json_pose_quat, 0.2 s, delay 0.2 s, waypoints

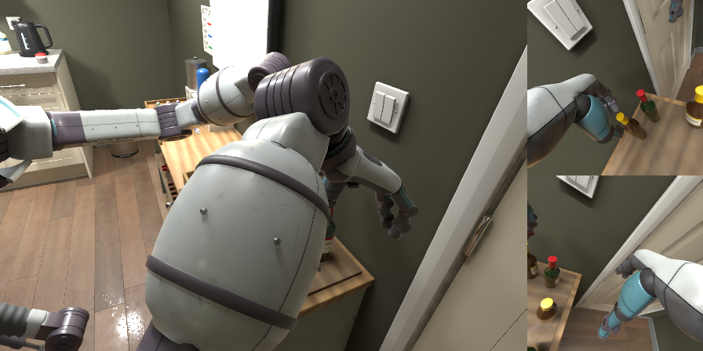R 853 -172 1068, 0 0 -100, 100 0 0, 119, tips 21 -13 152, 30 130 154, 6 130 155. L 883 124 1008, 3 -2 -100, -94 34 -3, 34, tips 21 -31 153, 30 -85 154, 6 -85 154. Base. Camera 637 -504 1397, 16 83 -54, 99 -17 4
{"right": {"position": [0.853, -0.172, 1.068], "rotation": [0.001, 0.707, 0.707, 0.000], "gripper": 0.119, "thumb": [0.021, -0.013, 0.152], "index": [0.030, 0.130, 0.154], "middle": [0.006, 0.130, 0.155]}, "left": {"position": [0.883, 0.124, 1.008], "rotation": [0.008, -0.575, 0.818, -0.015], "gripper": 0.034, "thumb": [0.021, -0.031, 0.153], "index": [0.030, -0.085, 0.154], "middle": [0.006, -0.085, 0.154]}, "base": [0.000, 0.000, 0.000]}

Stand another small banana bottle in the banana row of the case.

{"right": {"rotation": [0.001, 0.707, 0.707, 0.001]}, "left": {"position": [0.902, 0.116, 1.006], "rotation": [0.016, -0.577, 0.816, -0.021]}, "base": [0.001, 0.000, 0.000]}
